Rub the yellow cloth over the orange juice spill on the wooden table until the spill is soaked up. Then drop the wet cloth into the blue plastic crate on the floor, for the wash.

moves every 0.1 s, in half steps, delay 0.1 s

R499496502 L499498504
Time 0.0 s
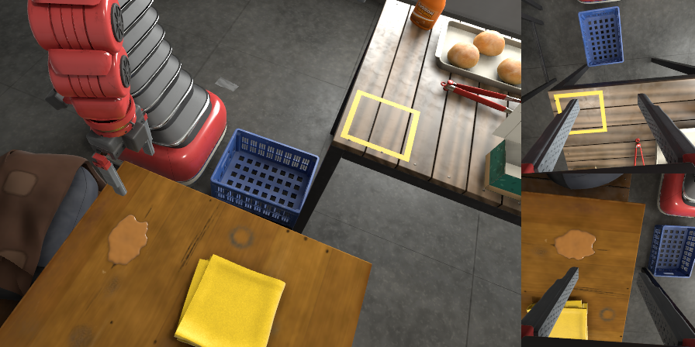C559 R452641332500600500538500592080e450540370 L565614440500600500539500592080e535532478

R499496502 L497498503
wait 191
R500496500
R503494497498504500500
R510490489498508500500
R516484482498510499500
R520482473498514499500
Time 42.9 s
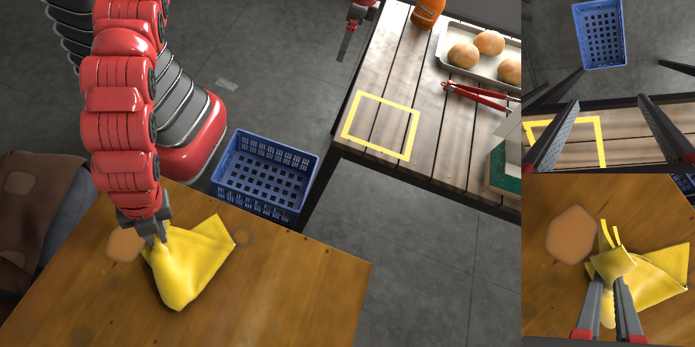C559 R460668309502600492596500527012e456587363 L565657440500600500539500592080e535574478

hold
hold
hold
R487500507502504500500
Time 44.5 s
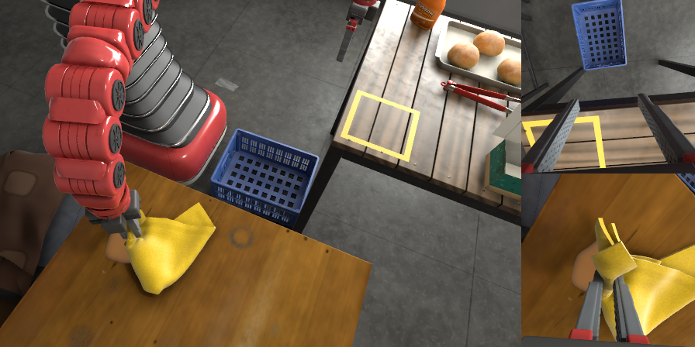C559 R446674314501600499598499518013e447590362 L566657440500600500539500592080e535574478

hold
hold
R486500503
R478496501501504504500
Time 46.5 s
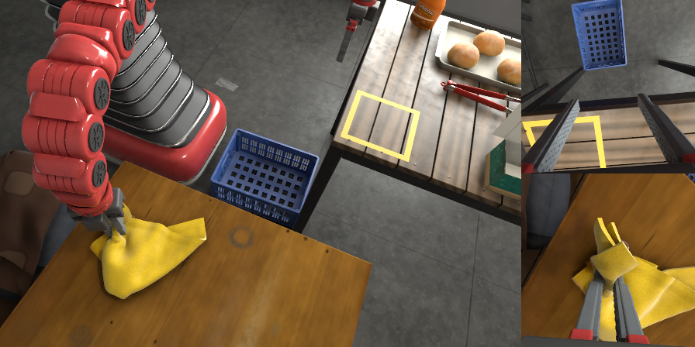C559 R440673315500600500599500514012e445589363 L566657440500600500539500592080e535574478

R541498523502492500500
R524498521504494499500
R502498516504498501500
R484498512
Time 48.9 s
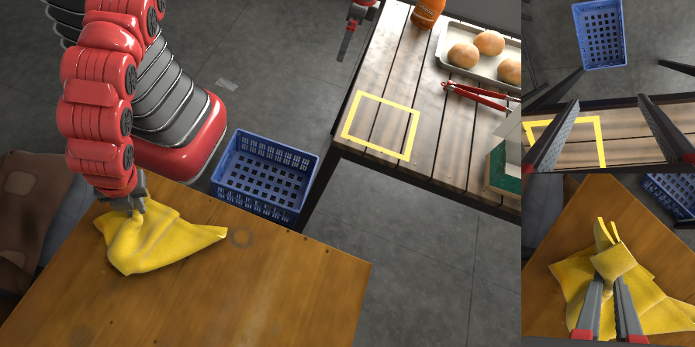C559 R447673327499600507598500520012e452589369 L566657440500600500539500592080e535574478

hold
hold
R499496502
hold
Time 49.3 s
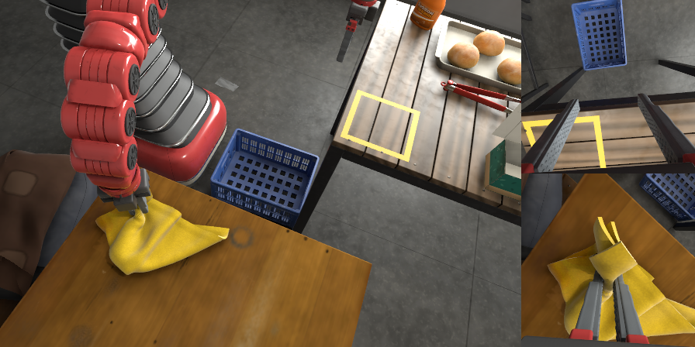C559 R448673327498600507598500521012e452588369 L566657440500600500539500592080e535575478

hold
R490498494498500500500
R478500487498504499500
R456500480496508499500
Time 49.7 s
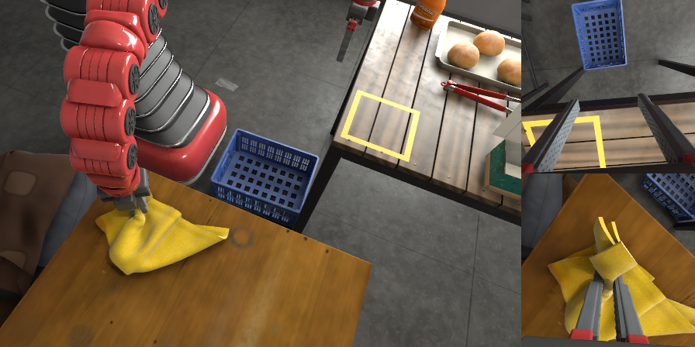C559 R447673327498600507598500520012e452588369 L566657440500600500539500592080e535575478

R441500475496512499500
R434498475494514499500
R435496477494514499500
R448498480494512499500
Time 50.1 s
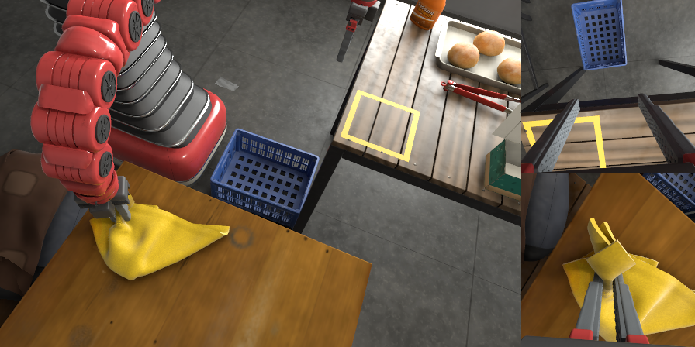C559 R439674323499600505599500515012e445589366 L565657440500600500539500592080e535575478

R462500480494508499500
R491502481
R519498485496498501500
R551498492496492501500
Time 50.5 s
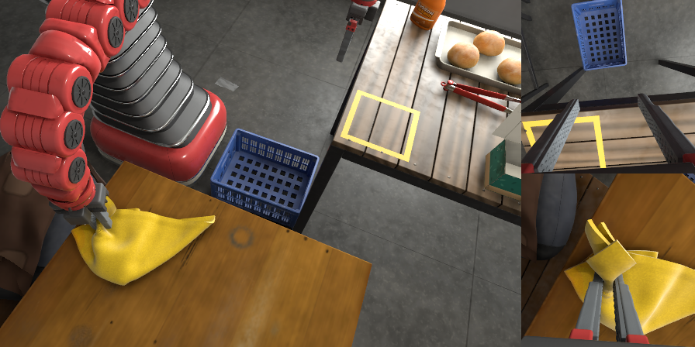C559 R431674318500600501600499509012e439589364 L565657440500600500539500592080e535575478

R573496497496486501500
R580498499498484500500
R578498500500484500500
R564500499500488498500
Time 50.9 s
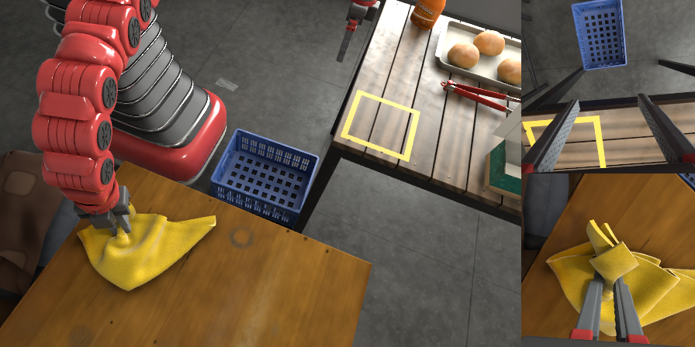C559 R442674316499600499599501516012e447589364 L566657440500600500539500592080e535575478

R545498497500490498500
R515496492500496498500
R485494487500502500500
R452494479500510500500
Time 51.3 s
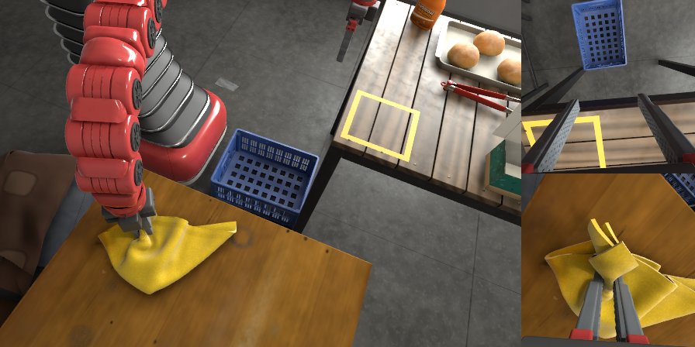C559 R452674315500600500598500522012e452590363 L566657440500600500539500592080e535575478

R432494473500512500500
R415496473500516498500
R414498477500516498500
R430498484498514500500
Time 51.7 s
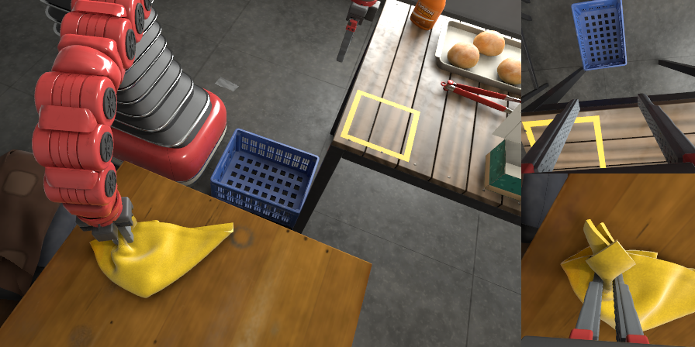C559 R441674311500600500599500515012e443591359 L566657440500600500539500592080e535575478

R454498487498510500500
R489498490498504500500
R521498493500498500500
R554498495500492500500
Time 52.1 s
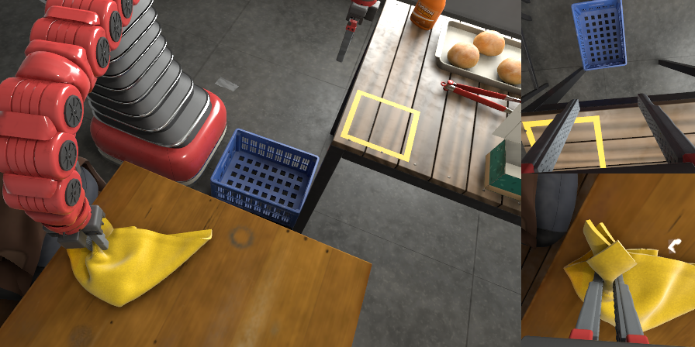C559 R431674307500600500600500508012e435592356 L565657440500600500539500592080e535575478

R578498498500486500500
R589498503500484500500
R586498508500484498500
R569498506500486498500
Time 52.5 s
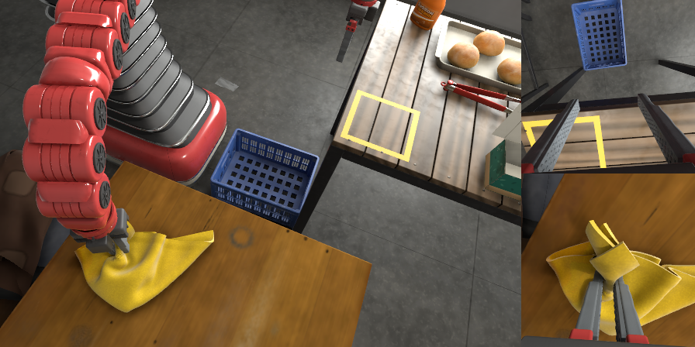C559 R444674306499600500599501516012e442593355 L565657440500600500539500592080e535575478

R548496503
R515496501e498486490
R483496498500502498500e480476486
R452496495500508498500e464482486 L499498502
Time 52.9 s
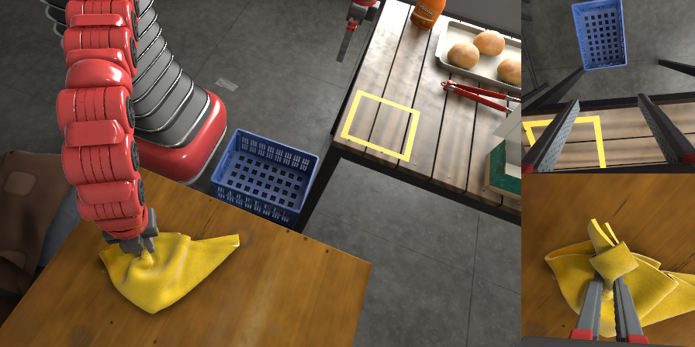C559 R454675306500600500598500521012e446592354 L565657440500600500539500592080e535575478

R428496493500512500500
R418496491500514500500
R416496492498514500500
R431496494498512500500
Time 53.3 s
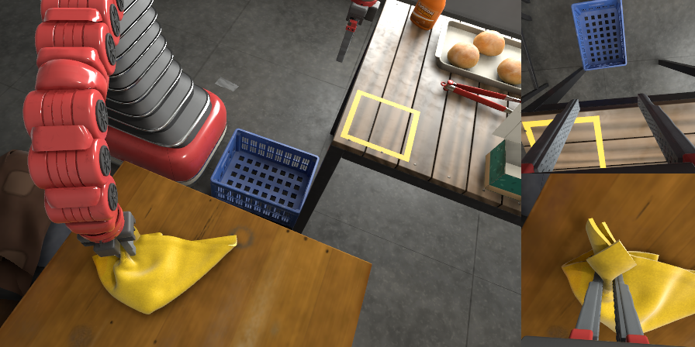C559 R445674305500600500599500516012e438590352 L565657440500600500539500592080e535575478

R452496499500510502500
R483498508500504502500e498524509
R513500520500498500500
R544498530498492500500
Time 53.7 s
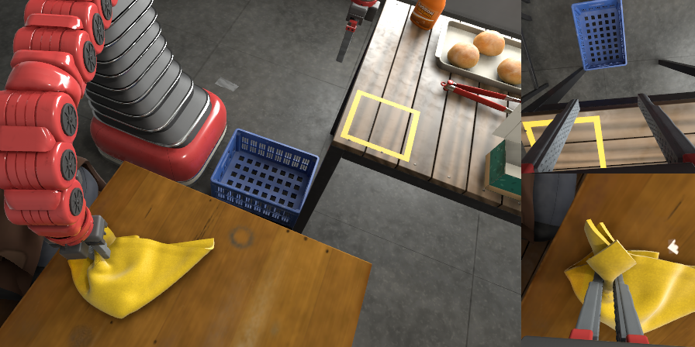C559 R433674303500600500600500509012e432592352 L565657440500600500539500592080e535575478

R564498536500490502500
R573496538500488502500 L499496502
R569496537500486502500e566478525
R554494536500488500500e552466520 L499496504e501504498
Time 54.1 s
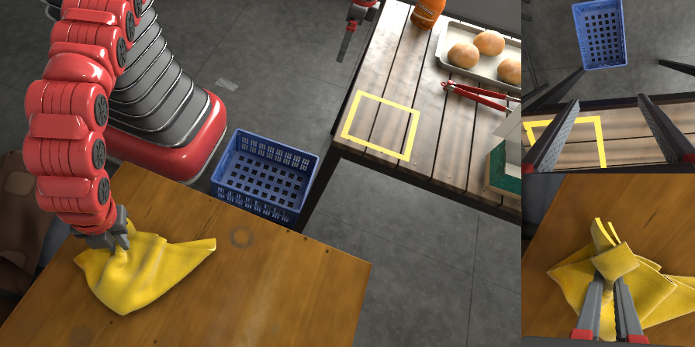C559 R443674308500600499599500515012e443593357 L565657440500600500540500592080e535575478

R539494532500490500500
R520494522
hold
hold
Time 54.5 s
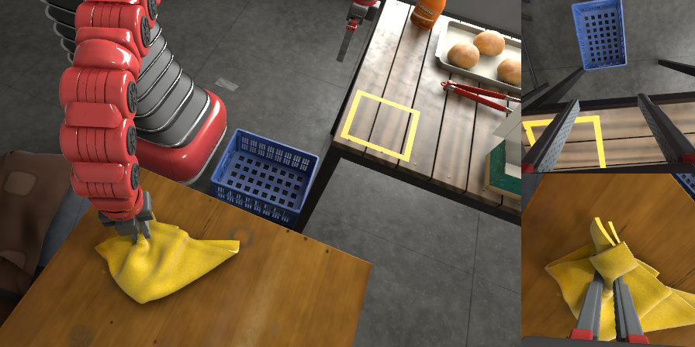C559 R451674314500600499598500521012e451588361 L566657440500600500539500592080e535575478

hold
hold
R490500502500500500500
R480504503500502500500
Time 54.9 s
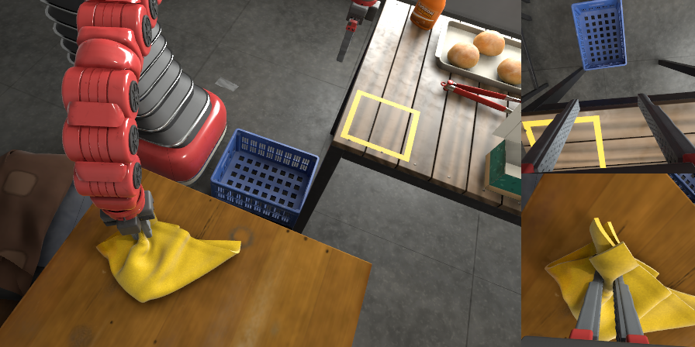C559 R451674314500600500598500521012e451588361 L566657440500600500539500592080e535575478

R466504502500506500500
R453500501500508500500
R439498502500510500500
R431498504500512500500
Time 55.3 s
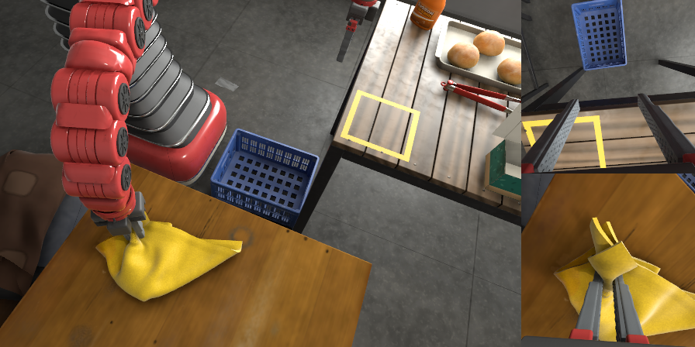C559 R446675314500600500598500518012e448588361 L566657440500600500539500592080e535575478

R433496506500512500500
R439496504500512500500
R452496505500510502500
R467498508500508502500
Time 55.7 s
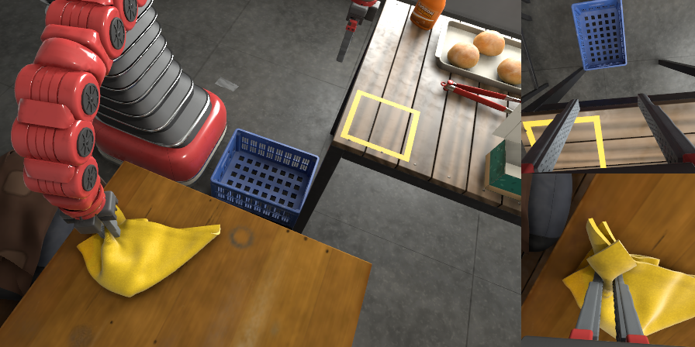C559 R434675314501600500599499511012e440588361 L565657440500600500539500592080e535575478

R487498507
R504498507500500500500
R518498506500496500500
R530500505500494500500
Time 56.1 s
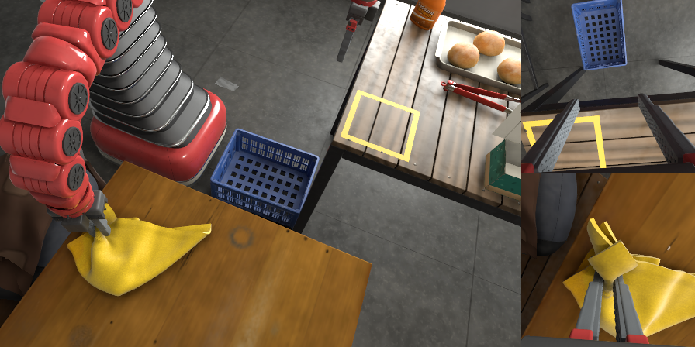C559 R431675315500600500600500508012e438588361 L565657440500600500539500592080e535575478

R545498506500492500500
R555498505500490500500
R563498507498488500500
R569500506498488500500
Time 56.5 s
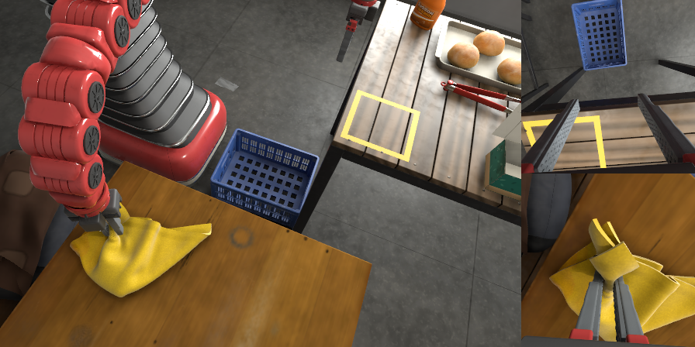C559 R438675316500600500599500513012e443588362 L565657440500600500539500592080e535575478

R574498507500486500500
R578496506500484500500
R580494507500482498500
R579492510500482498500
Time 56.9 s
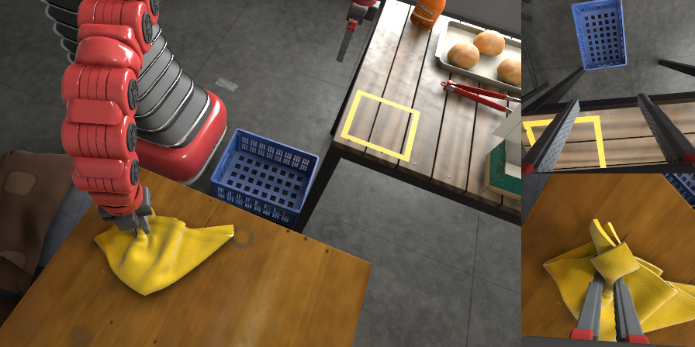C559 R450675316499600500598501520012e452588363 L566657440500600500539500592080e535575478

R579484510500482498500
R577480510500484500500
R572478509500484500500
R568482510500486500500
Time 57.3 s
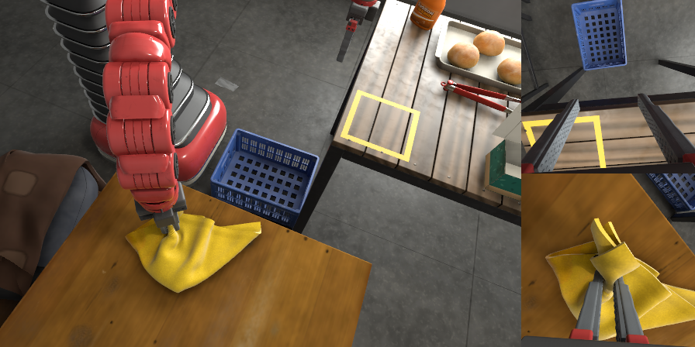C559 R466673318500600500595500532012e461586365 L566657440500600500539500592080e535575478

R558486509500488498500
R547488509500490498500
R531490507500492498500
R520492507
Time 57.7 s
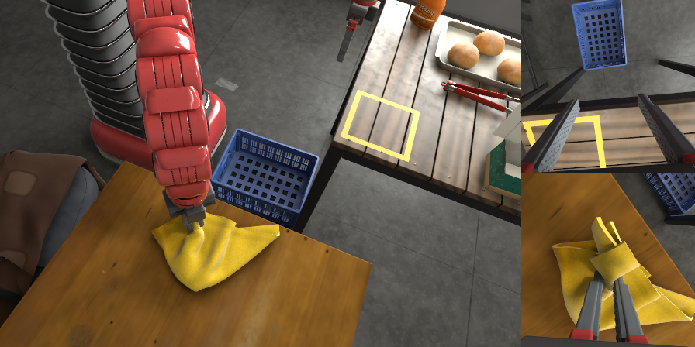C559 R478671319500600499592500539012e467586366 L566657440500600500539500592080e535575478

R510494506500496500500
hold
hold
hold
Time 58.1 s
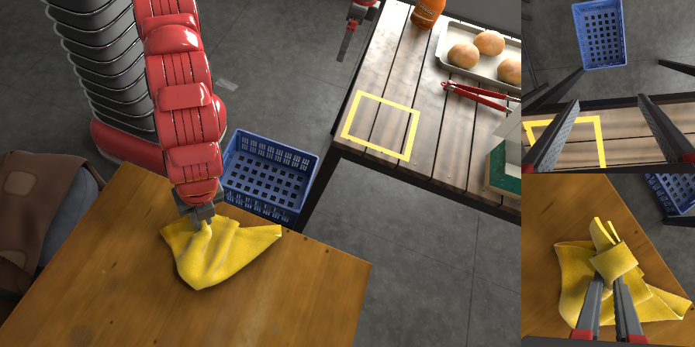C559 R481671320500600500591500541012e469586366 L566657440500600500539500592080e535575478

hold
hold
hold
hold
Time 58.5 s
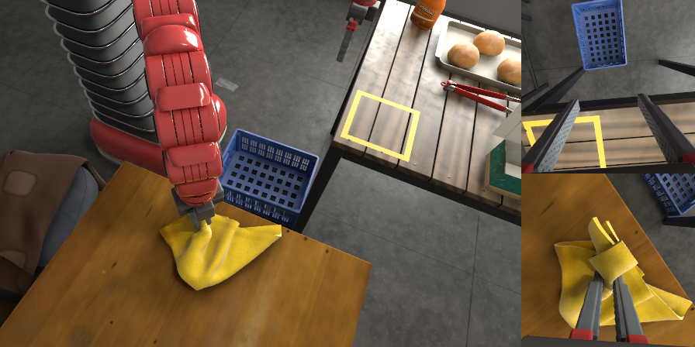C559 R481671320500600500591500541012e469586366 L565657440500600500539500592080e535575478

hold
hold
hold
hold
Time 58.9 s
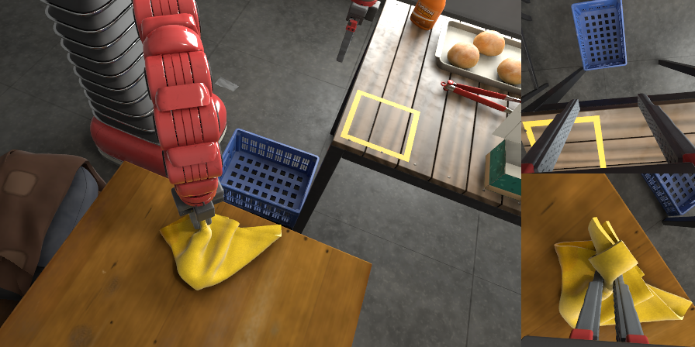C559 R481671320500600500591500541012e469586366 L565657440500600500539500592080e535575478

hold
hold
hold
hold
